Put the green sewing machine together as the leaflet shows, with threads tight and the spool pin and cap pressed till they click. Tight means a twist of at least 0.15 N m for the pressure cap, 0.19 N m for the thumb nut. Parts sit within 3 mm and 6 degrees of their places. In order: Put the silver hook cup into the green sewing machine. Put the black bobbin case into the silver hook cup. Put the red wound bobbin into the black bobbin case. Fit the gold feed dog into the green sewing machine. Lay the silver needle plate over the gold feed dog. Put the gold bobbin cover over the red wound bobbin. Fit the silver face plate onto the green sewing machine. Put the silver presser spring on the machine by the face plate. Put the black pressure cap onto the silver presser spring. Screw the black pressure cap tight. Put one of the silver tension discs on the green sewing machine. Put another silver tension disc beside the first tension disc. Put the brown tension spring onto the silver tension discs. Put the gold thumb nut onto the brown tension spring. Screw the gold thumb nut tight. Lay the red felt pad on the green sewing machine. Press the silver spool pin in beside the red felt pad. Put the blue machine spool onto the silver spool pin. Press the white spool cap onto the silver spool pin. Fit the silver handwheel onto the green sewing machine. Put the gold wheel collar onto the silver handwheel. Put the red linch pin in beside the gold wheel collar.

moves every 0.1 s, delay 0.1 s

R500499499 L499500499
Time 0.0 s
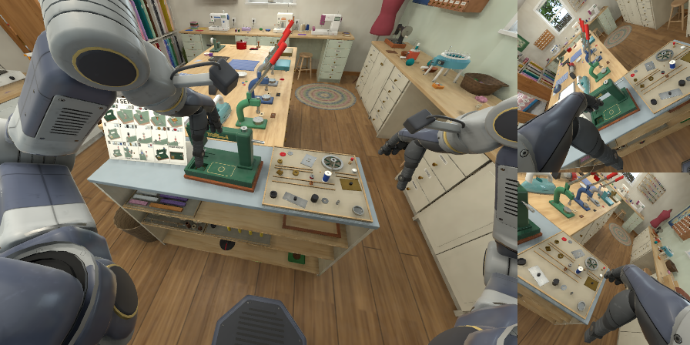C548 R583577325500600500515500599096t515488623i521606624m504606625r487607622l472604602e617585267 L473560327500600500485500401096t515512623i521394624m504394625r487393622l472396602e403549308 E508548

L489505500e486502488
L474513502e466504467
R498500498 L463518501e456505451
L460519501e459505445
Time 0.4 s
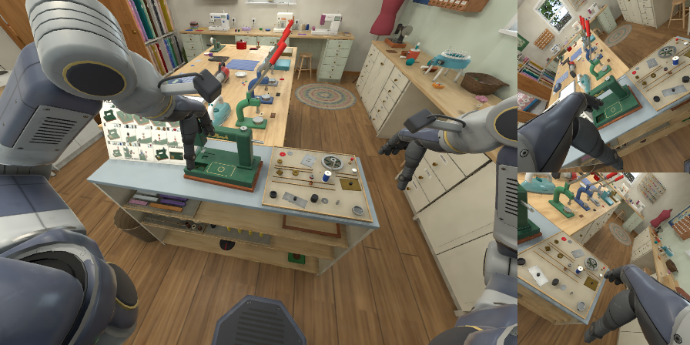C548 R583577324500600499515501599096t515488623i521606624m504606625r487607622l472604602e617585267 L464565328500600500485499401096t515512623i521394624m504394625r487393622l472396602e390550295 E508548

L461519502e468512449
L462520504e478525459
L462520505
L462521503
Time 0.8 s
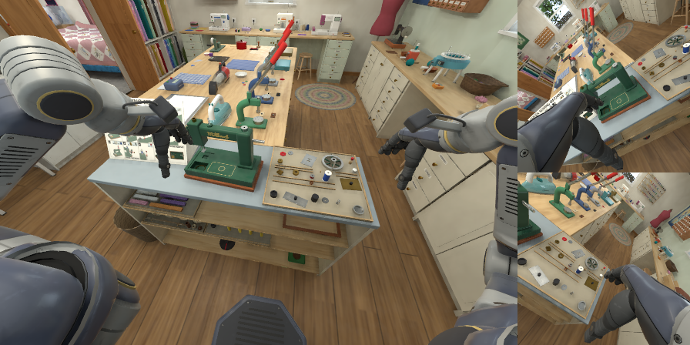C548 R583576325500600500515500599096t515488623i521606624m504606625r487607622l472604602e617585268 L449572330500600500485500401096t515512623i521394624m504394625r487393622l472396602e381556280 E508548

L462521502
L461521502e496531466
R500499498 L460521503e500531469
L460521504e504534475
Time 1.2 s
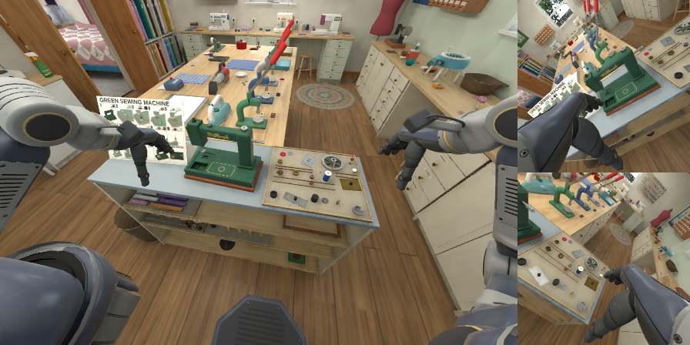C548 R583577325500600500515500599096t515488623i521606624m504606625r487607622l472604602e617586267 L432583332500600500485500401096t515512623i521394624m504394625r487393622l472396602e378572265 E508548

L461521505e506530478
L461520504e506523478
L462520503e506519479
L463520502e506517482
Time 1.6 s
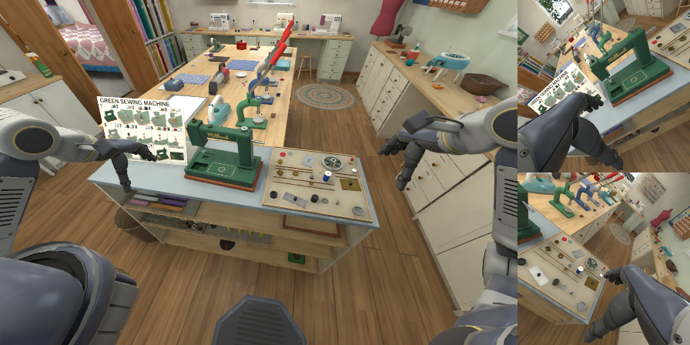C548 R583577325500600500515500599096t515488623i521606624m504606625r487607622l472604602e617586267 L414592334500600500485500401096t515512623i521394624m504394625r487393622l472396602e380585254 E508548

L462520502e507518487
L460521503e511523495
L460521503e514527502
L462521503e512523504
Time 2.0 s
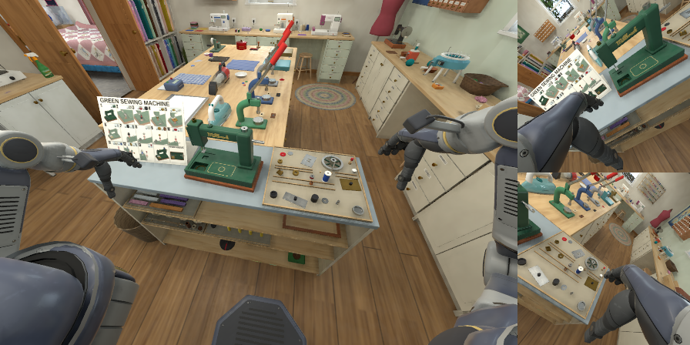C548 R583577325500600500515500599096t515488623i521606624m504606625r487607622l472604602e617586267 L397602336500600500485500401096t515512623i521394624m504394625r487393622l472396602e383594248 E508548

L463520502e508515503
L463518502e508513505
L473513501e506509506
L489506500
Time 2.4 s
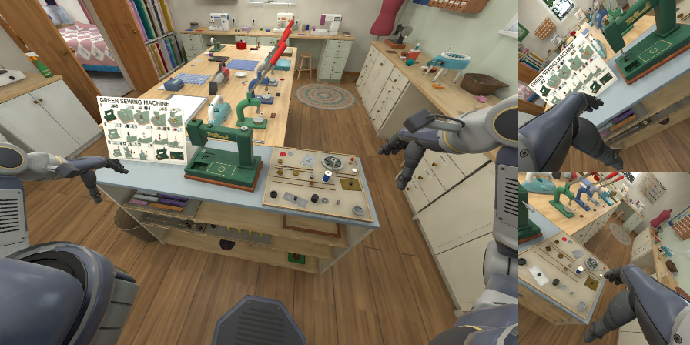C548 R583577325500600500515500599096t515488623i521606624m504606625r487607622l472604602e617585267 L381610337500600500485500401096t515512623i521394624m504394625r487393622l472396602e388602250 E508548

L498500499
hold
hold
hold
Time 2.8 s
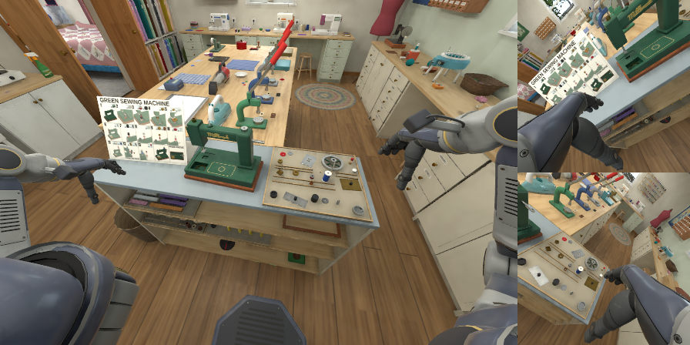C548 R583577325500600500515500599096t515488623i521606624m504606625r487607622l472604602e617585267 L379611337500600500485500401096t515512623i521394624m504394625r487393622l472396602e389603251 E508548

hold
L501499498
hold
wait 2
B502503500
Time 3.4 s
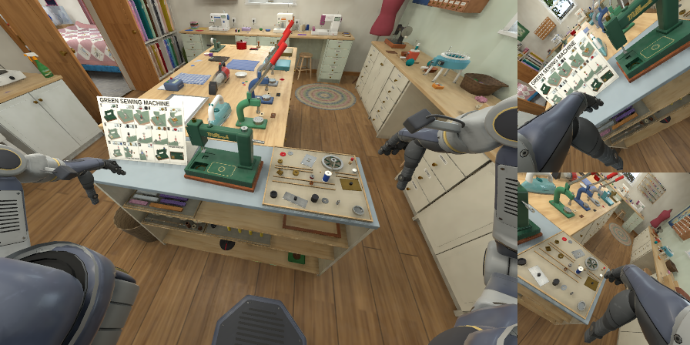C548 R583577325500600500515500599096t515488623i521606624m504606625r487607622l472604602e617585267 L379611337500600500485500401096t515512623i521394624m504394625r487393622l472396602e389603250 E508548

B508512500
B516524500
B524535499
B529543499
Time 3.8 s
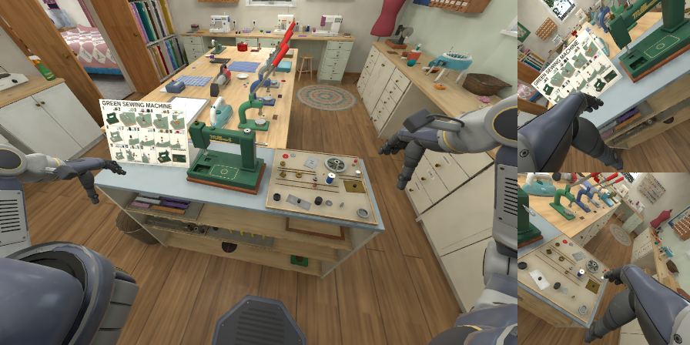C547 R583577325499600500515500599096t515488623i521606624m504606625r487607622l472604602e615585269 L379610338499600500485500401096t515512623i521394624m504394625r487393622l472396602e387603252 E508548

B532548500
B533550500
B531548499
L502497496 B528542499
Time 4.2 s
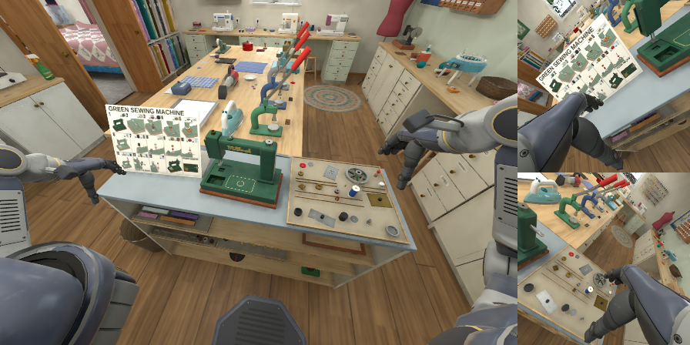C548 R584577325500600499515501599096t515488623i521606624m504606625r487607622l472604602e620585265 L380611337500600499485499401096t515512623i521394624m504394625r487393622l472396602e392603248 E508548

B523534500
B516524500
B508512500
hold
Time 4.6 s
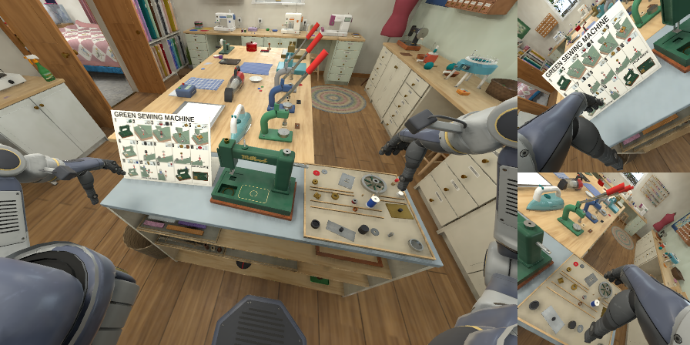C548 R584577324500600499515501599096t515488623i521606624m504606625r487607622l472604602e620585265 L380611336500600499485499401096t515512623i521394624m504394625r487393622l472396602e391603248 E508548

hold
hold
hold
hold
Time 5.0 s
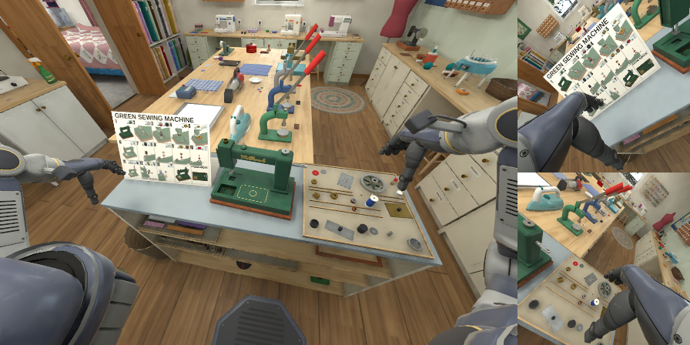C548 R583577325500600500515500599096t515488623i521606624m504606625r487607622l472604602e617585268 L379610337500600500485500401096t515512623i521394624m504394625r487393622l472396602e388603251 E508548

hold
hold
hold
hold
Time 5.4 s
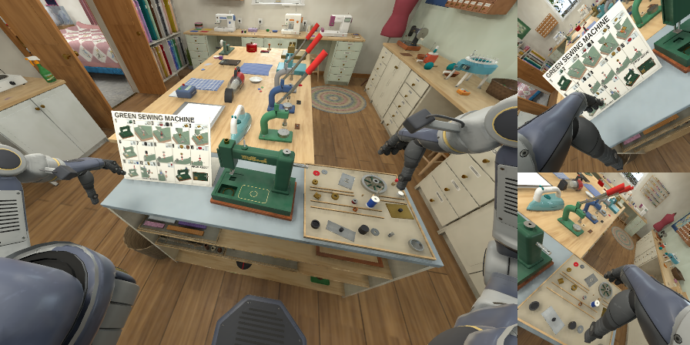C548 R583577325500600500515500599096t515488623i521606624m504606625r487607622l472604602e618585267 L380611337500600500485500401096t515512623i521394624m504394625r487393622l472396602e389603250 E508548

hold
E490501
E466503
E440505
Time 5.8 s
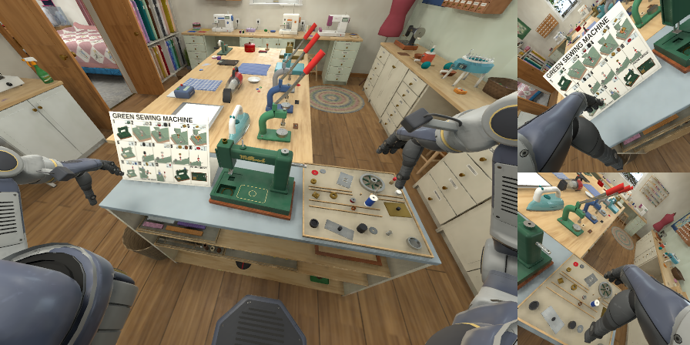C548 R581577327500600500513500599096t515488623i521606624m504606625r487607622l472604602e617585270 L377611334500600500487500401096t515512623i521394624m504394625r487393622l472396602e388603248 E507548

E426507
E434506
hold
hold
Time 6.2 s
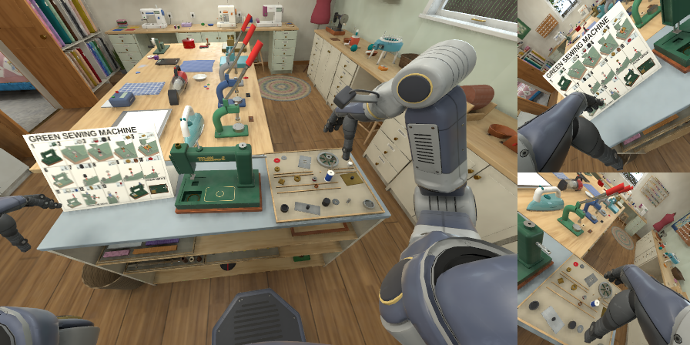C549 R551576346500600500485500599096t515488623i521606624m504606625r487607622l472604602e601585301 L353610296500600500516500401096t515512623i521394624m504394625r487393622l472396602e388602216 E491550

hold
hold
hold
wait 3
Ri498500500m500487500r500495501
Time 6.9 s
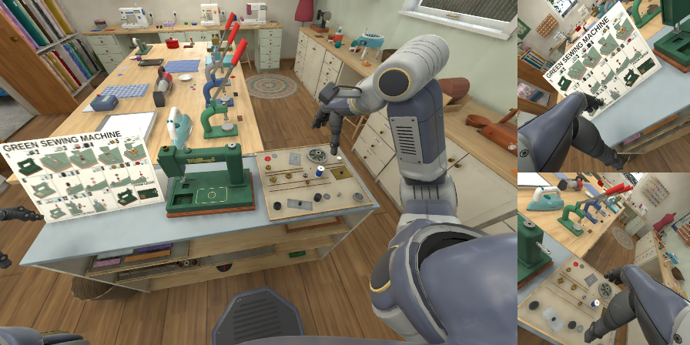C549 R547576348500600500481500598096t515488623i521606624m504606625r487607622l472604602e598585305 L351610290500600500520500402096t515512623i521394624m504394625r487393622l472396602e389602212 E489550

Ri496500500m500461491r500472499l501485506
Ri495500500m501443468r501440477l505454502
Rm502453454r502441452l507437478
Ri498500500m502477460r505466447l506452454
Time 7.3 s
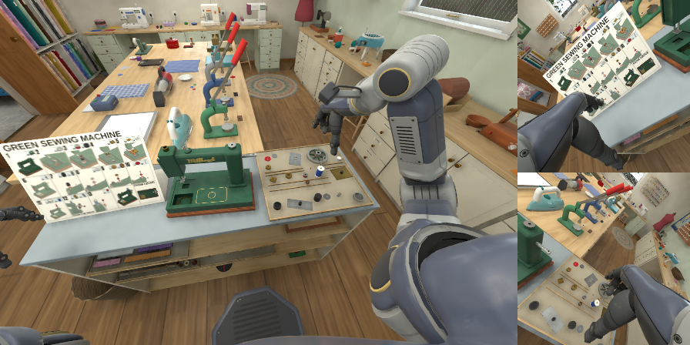C549 R547576348500600500481500598078t515488623i517605624m505556606r485559611l473572609e598585305 L351610290500600500520500402096t515512623i521394624m504394625r487393622l472396602e389602212 E489550

Rr503492467l504481457
Rm501499492r500499492
Rr500500498l501500496
R505505499501498499500t500506501i500494501m500500499r499500498l501500498e507502493 L504500502500502500500
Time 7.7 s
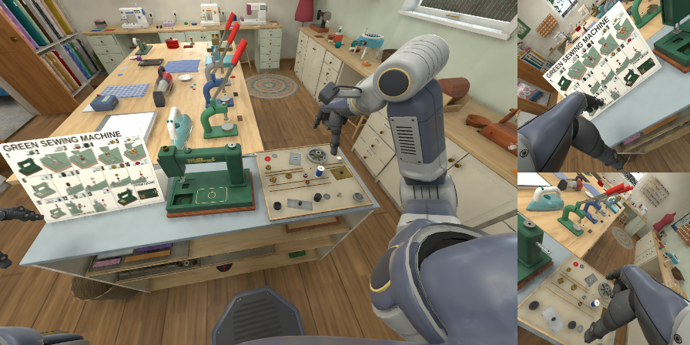C549 R547576348500600500481500598072t515488623i516605624m507544574r490539569l478539562e598585305 L351610290500600500520500402096t515512623i521394624m504394625r487393622l472396602e389602212 E489550

R515518498502492497500t500512501i500489501e522507472 L511500508500508500500
R525529497504488496500t500513501i500488501e533511453 L516501513500513500500
R530533497504486496500t500513500i500487500e529516447 L518501515500514500500
R530534497504486496500t500512500i500486500e515525452 L518501516500514500500
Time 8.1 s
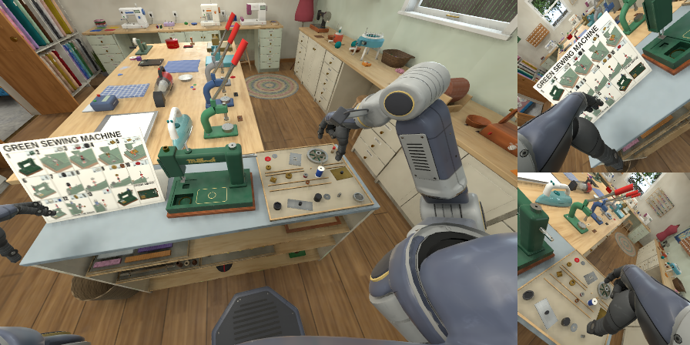C549 R556587347506600504465498594051t515502624i516591625m506544574r490540566l479539560e609589289 L357611295500600499504499400096t515512623i521394624m504394625r487393622l472396602e388602215 E489550

R529532498505486495500t500505500i500497500e504530458 L518500517500514500500
R529532499505486495500t500517499i500485499m500500498r500501498l500501498e498531461 L518500517501515500500
R530531498504486495500t500505500i500496500m499500500r500501500l500500499 L517500516501515500500
R530531497504486495500t500501500i500498500m500500501e487529468 L517501515500514500500
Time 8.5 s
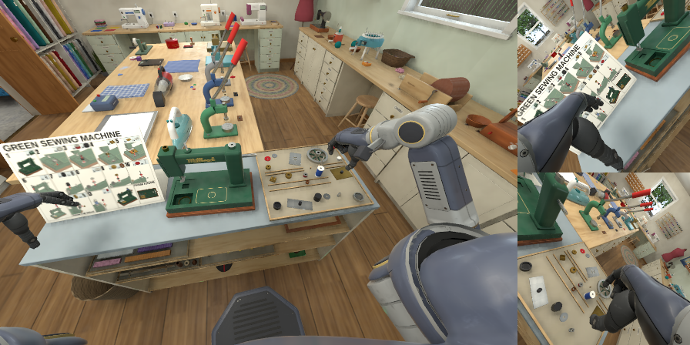C549 R567600348511599512448495586032t515514624i515579625m506544573r490540565l479539559e610599275 L363611302500600500484500401096t515512623i521394624m504394625r487393622l472396602e386601219 E489550

R529531497505486495500t500497500i500503500m500500501r500500501 L518501515500514500500
R528532497505486494500 L518502515500514500500
R528532497504486494500 L517502516500514500500
R528532496504485495500 L514502514500512500500
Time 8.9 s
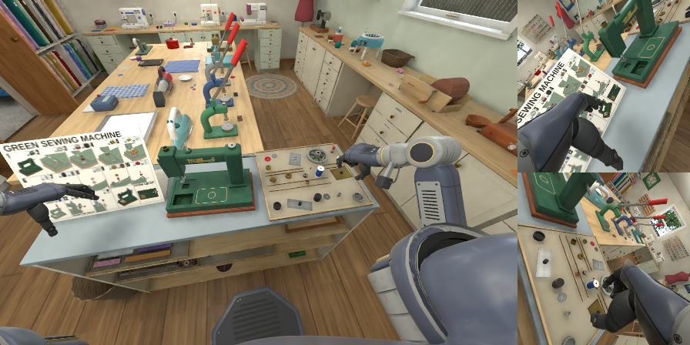C549 R580614347515597521431495572034t515513624i516580625m506544574r490541566l479539559e604611261 L371612309500600499463499407096t515512623i521394624m504394625r487393622l472396602e384600225 E489550

R529532495504485495500 L508501507
R529531496505486494500e481518493 L502499501501502500500
R528530497505486494500e475521503
R526531498504486495500e483513504 L500499499
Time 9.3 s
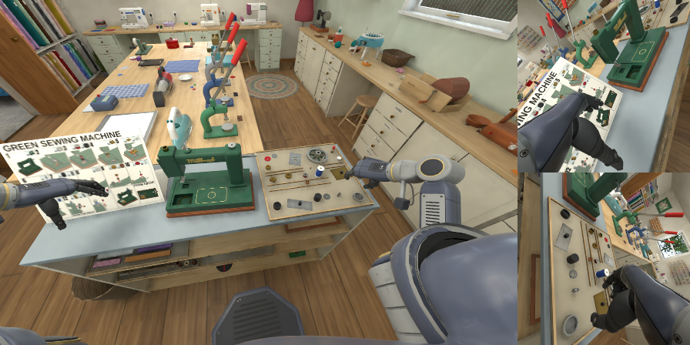C549 R592628346516594531417496555033t515513624i516580625m506544574r490541566l479539559e597617254 L374612313500600500455500411096t515512623i521394624m504394625r487393622l472396602e383599229 E489550

R527533499504486495500e489507504
R524529499504488495500e493505504
R513515499
hold
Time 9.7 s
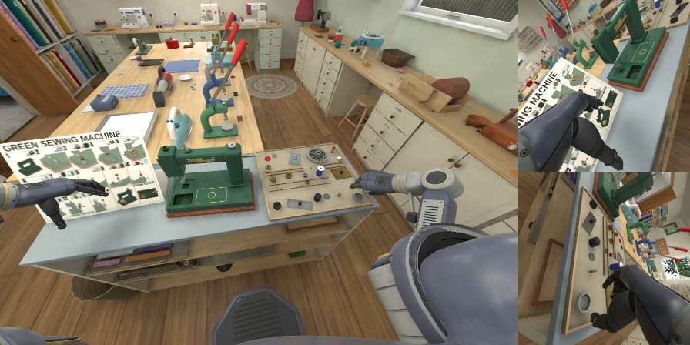C549 R603641346516591539408499539033t515513624i516580625m506544574r490541566l479539559e591622256 L374613313500600500455500411096t515512623i521394624m504394625r487393622l472396602e383599229 E489550

R500499499500500499500
R500499499
hold
hold
R501499499
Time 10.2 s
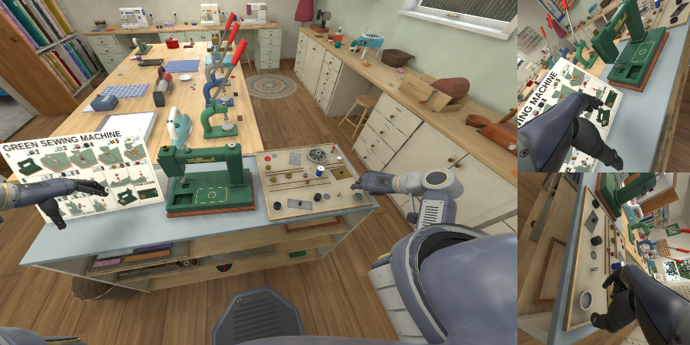C549 R603641346517591539408500539033t515513624i516580625m506544574r490541566l479539559e591622256 L374612313500600500455500411096t515512623i521394624m504394625r487393622l472396602e383599229 E489550

hold
hold
R501506498
R502512497
R502514497
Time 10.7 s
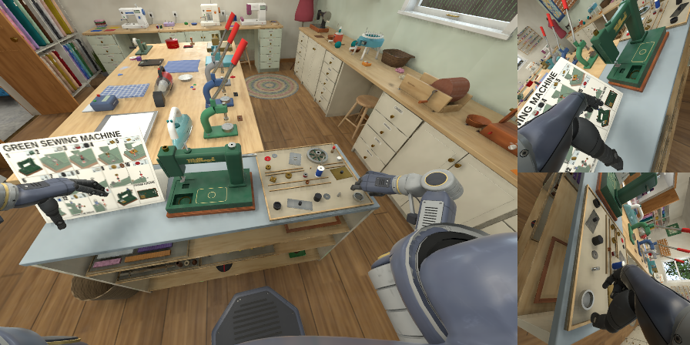C549 R603643346517591539408500539033t515513624i516580625m506544574r490541566l479539559e590623255 L374612313500600500455500411096t515512623i521394624m504394625r487393622l472396602e383599229 E489550

R502513497e492505501
R502510498e491505503
R501507499e493504504
R501506499
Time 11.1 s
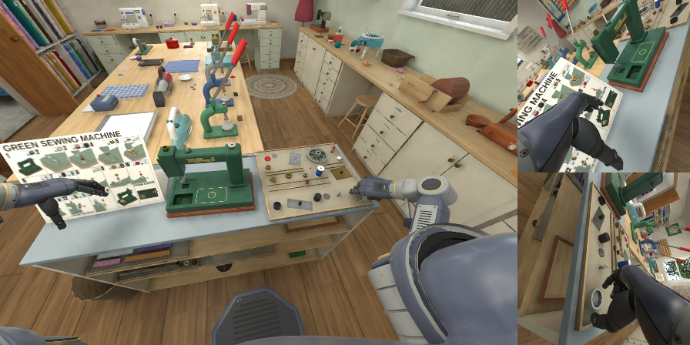C549 R604648345517590539408500539033t515513624i516580625m506544574r490541566l479539559e587625256 L374613313500600500455500411096t515512623i521394624m504394625r487393622l472396602e383599229 E489550

R500506498
hold
R501501499
hold
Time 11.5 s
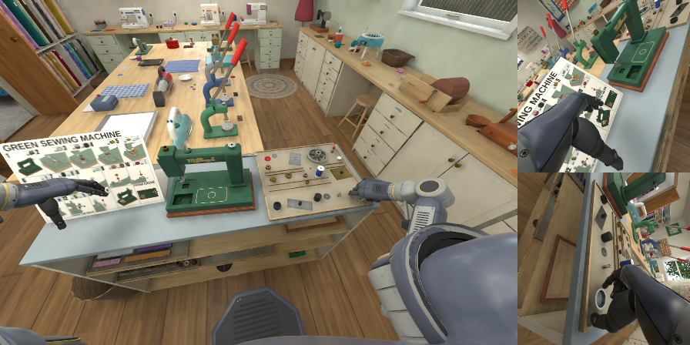C549 R604650345517591539408500539033t515513624i516580625m506544574r490541566l479539559e586625256 L374612313500600500455500411096t515512623i521394624m504394625r487393622l472396602e383599229 E489550

hold
Rt500505500i500496500
Rt500506500
Ri500496500
Rt500504500i500496500
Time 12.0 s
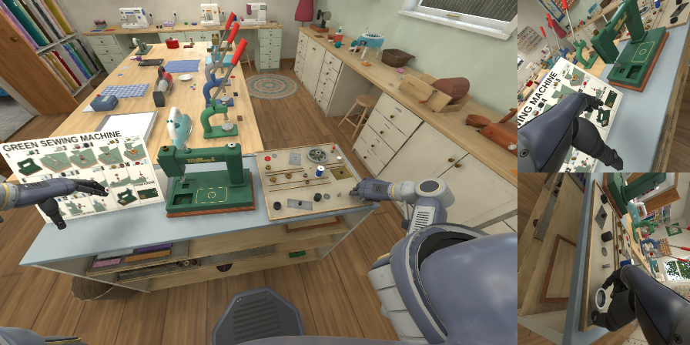C549 R604650345517591539408500539027t515518624i516576625m506544574r490541566l479539559e586625256 L374612313500600500455500411096t515512623i521394624m504394625r487393622l472396602e383599229 E489550

Rt500503500
Rt500503500i500496500
Rt500503500
Rt500501500i500499500
Rt500506499i500494499m500500498r500500499l500500499
Rt501512498i501489498m500500497r500500497l501500497
Rt501513497i501487497m500500497
Rt501514497i502486497m500500497r500500497
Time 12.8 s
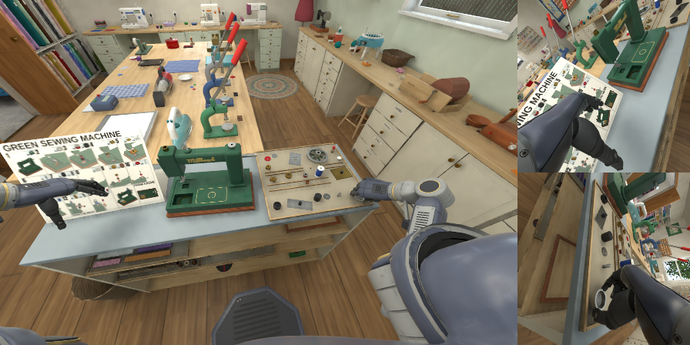C549 R604650345517591539408500539021t515522624i515573625m506544572r490540564l479539558e586625256 L374612313500600500455500411096t515512623i521394624m504394625r487393622l472396602e383599229 E489550

Ri501486497m500500497r500500497l501501497
Rm500500497
Rm500500497r500500497
R500499499m500500497r500501497l500500498
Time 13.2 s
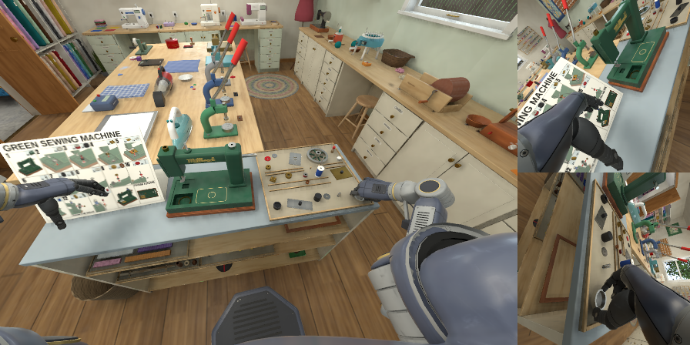C549 R604650345517591539408500539021t515522624i515572625m506544568r490540561l479540554e586625256 L374612313500600500455500411096t515512623i521394624m504394625r487393622l472396602e383599229 E489550

R500495499
R501489499m500500497r500501497l500500498
R501482499
R500476500i501492499m500501497r500501498l500501499
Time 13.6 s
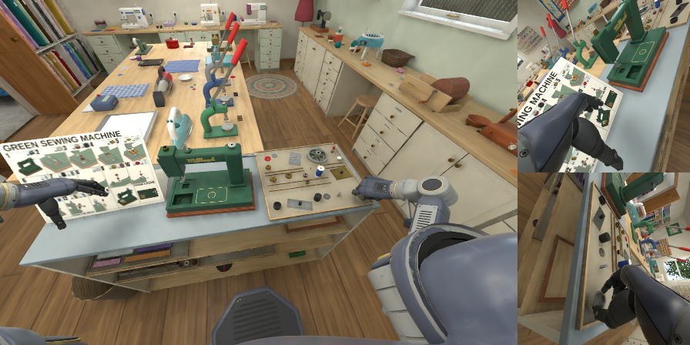C549 R604646345517591539408500539015t516526623i515568624m506544565r490541558l479540552e587625256 L374612313500600500455500411096t515512623i521394624m504394625r487393622l472396602e383599229 E489550

R497470499t500506499i501496500
R492469498t500507499i501495500r499501499
R477478494t500508499i501493499r499501499l500501499
R462488490500499500500t500510498i501491498
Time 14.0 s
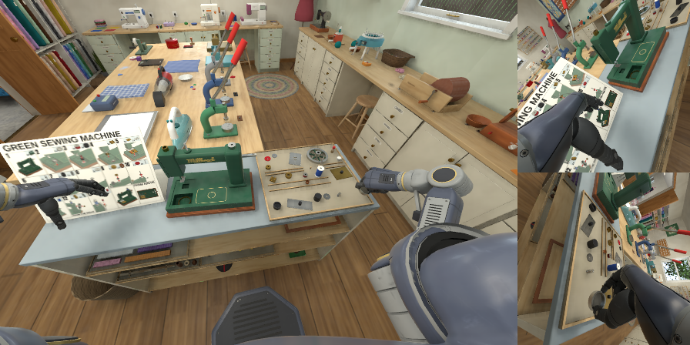C549 R601634345517590539408500539016t515526624i516568625m506545563r490542556l478541551e590622258 L374612313500600500455500411096t515512623i521394624m504394625r487393622l472396602e383599229 E489550

R454493488t501511497i501490497
R452494489500499501500t501512497i501489497e478511493
R451495490500499501500t501514497i501487497e479510494
R452495490t501513497i501489498
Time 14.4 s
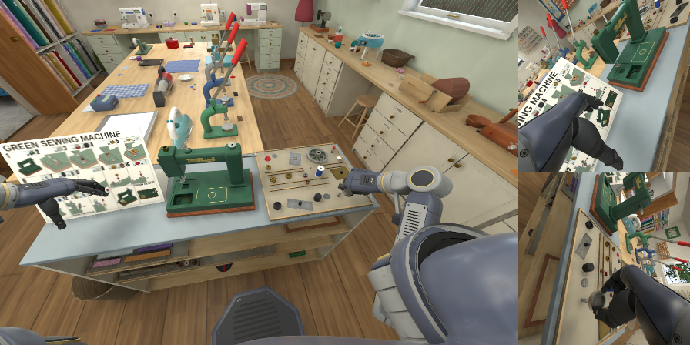C549 R579631340516590539407500537015t515526624i515567625m506545563r490543556l478542551e579628255 L374613313500600500455500411096t515512623i521394624m504394625r487393622l472396602e383599229 E489550

R452496490500499500500t500509498i501494499
R451497490t500507499i501496499m500500501l500500501
R449497490500498501500i501495499r500500501
R449497490t501509498i501493498
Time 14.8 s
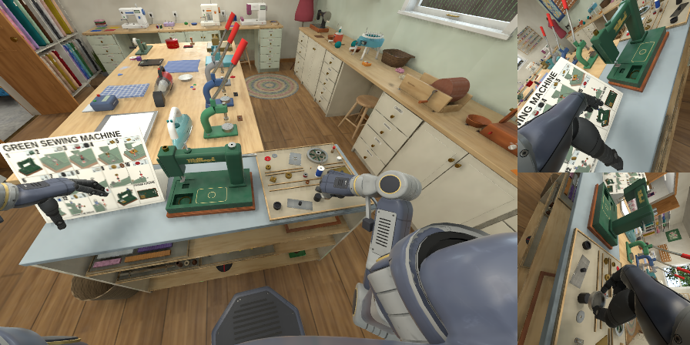C549 R559630336516590540407500536015t515526624i515568625m506545563r490543556l478542551e570632254 L374612313500600500455500411096t515512623i521394624m504394625r487393622l472396602e383599229 E489550

R451498490t500506499i500495499
R452498489500499500500t500507498i500494499m500500501
R452497490t500508498i501493499l501500500
R452496492500499501500t500507498i501494499m501500500
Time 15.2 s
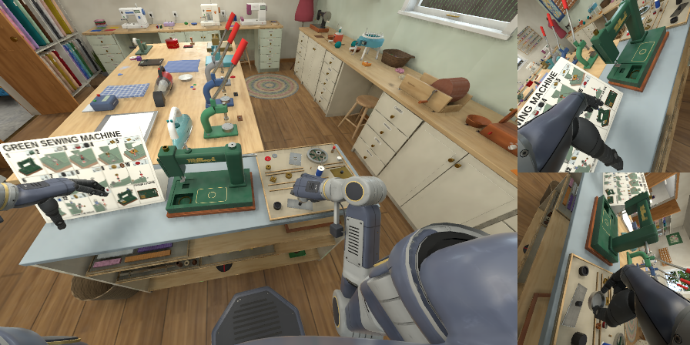C549 R534629332515590540406500535015t515526624i515568625m506545564r490543557l478542552e557634252 L374613313500600500455500411096t515512623i521394624m504394625r487393622l472396602e383599229 E489550

R452496492t500506499e513498510
R452495492500499500500e523496520
R452495492t500508498i501492498m499500500e523493532
R451495491500499501500t501510498i501491498e518491542
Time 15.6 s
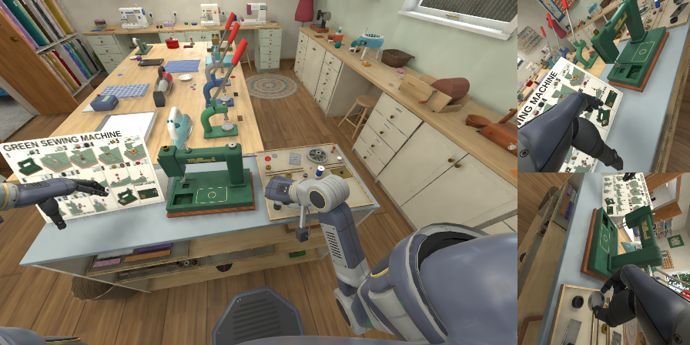C549 R513627329515591540406501534015t515526624i515568625m507545564r490543557l478542552e565633261 L374613313500600500455500411096t515512623i521394624m504394625r487393622l472396602e383599229 E489550

R450496490500499501500t501512497i501490497m499500499r500500499
R450497489500499501500t501513496i502489497m500500499
R450498491t501515496i502488497r500501499
R450499495501499501500l500500499
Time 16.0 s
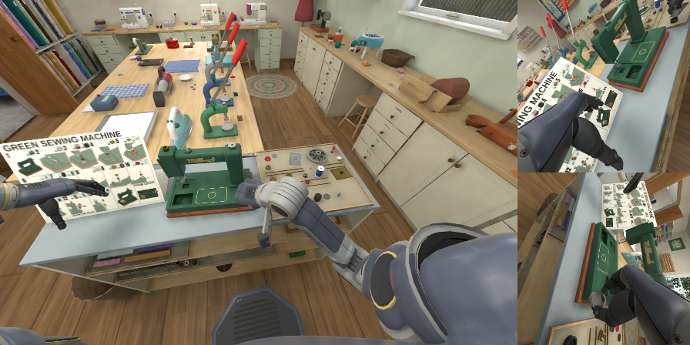C549 R490626325514591540406501533015t515526624i516567625m506545563r490543556l478542551e564627282 L374613313500600500455500411096t515512623i521394624m504394625r487393622l472396602e383599229 E489550

R451500500
R452501504
R452503507
R452505508
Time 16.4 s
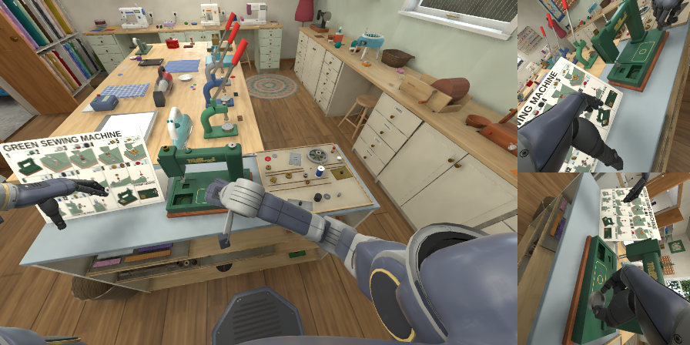C549 R468626327514590540405500532015t515526624i516567625m506545563r490543556l478542551e551620298 L374613312500600500455500411096t515512623i521394624m504394625r487393622l472396602e383599229 E489550

R453504508e467481522
R453502509
R452502510
R452504510
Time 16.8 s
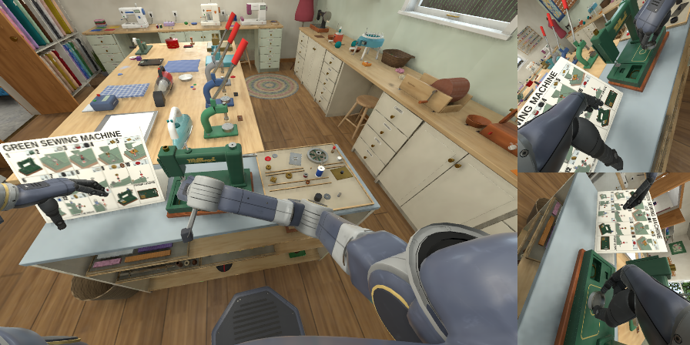C549 R446628331514590540405500532015t515526624i516567625m506545563r490543556l478542551e535612306 L374613312500600500455500411096t515512623i521394624m504394625r487393622l472396602e383599228 E489550

R460508509
R470511509
R481514510
R490515511
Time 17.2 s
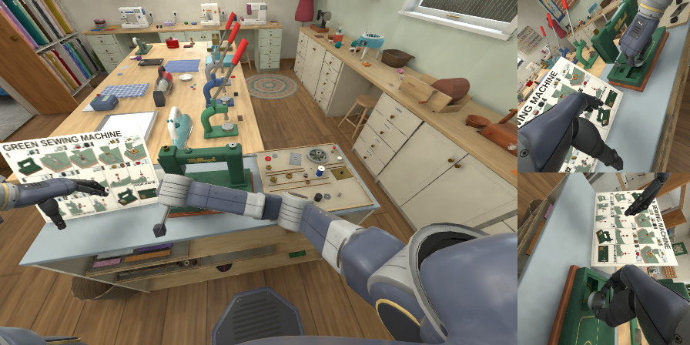C549 R431632335514590540405500532015t515526624i516567625m506545563r490543556l478542551e525606306 L374613312500600500455500411096t515512623i521394624m504394625r487393622l472396602e384599228 E489550

R496512509
R499507504
R500503501t501512497i501490498
Rt501508498i501494499
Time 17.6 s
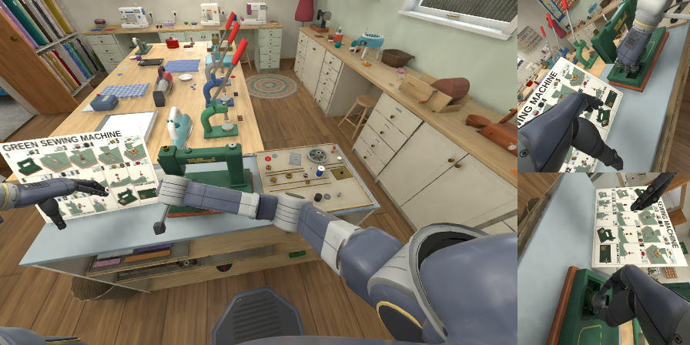C549 R430636337514590540405500532015t515526624i516567625m506545563r490543556l478542551e524606306 L374613312500600500455500411096t515512623i521394624m504394625r487393622l472396602e384599228 E489550

Rt500506498i500496499m500500501l501500501
Rr500499501
Rt500506499i500495499m500500502l501500502
Rr500499501
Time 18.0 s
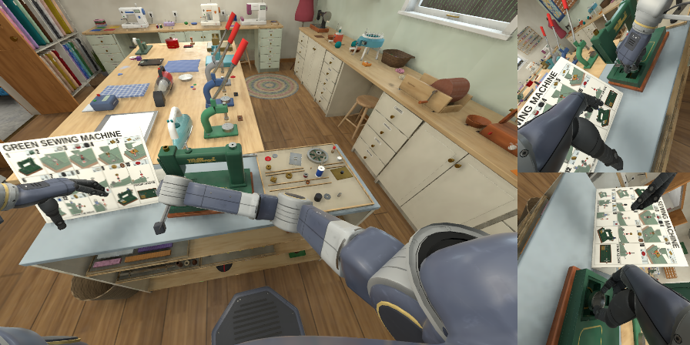C549 R430636337513590540405500532015t515526624i515568625m506545564r490543557l478542551e524607306 L374613312500600500455500411096t515512623i521394624m504394625r487393622l472396602e384599228 E489550

R502499499
hold
hold
hold
R499502499
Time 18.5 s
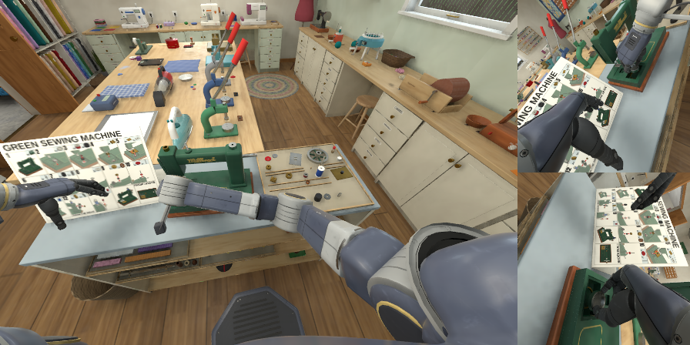C549 R430636337513590540405500532015t515526624i515568625m506545565r490542557l479542552e524607306 L374613312500600500455500411096t515512623i521394624m504394625r487393622l472396602e384599228 E489550

R496505499
R496508498
R499510499
R501510498
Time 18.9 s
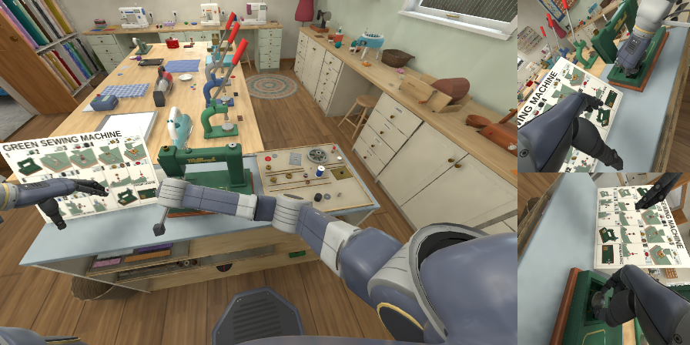C549 R428640337514590540405500532015t515526624i515568625m506545565r490542557l479542552e523607305 L374613312500600500455500411096t515512623i521394624m504394625r487393622l472396602e384599228 E489550

R502508498
hold
hold
hold
